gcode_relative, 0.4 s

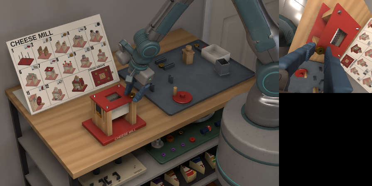R 406 323 158, 31 8 -95, 92 24 32, 30. Base. Camera -759 1073 1165, 67 -46 -59, -56 -83 1

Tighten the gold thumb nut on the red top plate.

G91 G1 X-3.9 Y0.7 Z2.0 A1.4 B-5.2 C10.2 S30.5
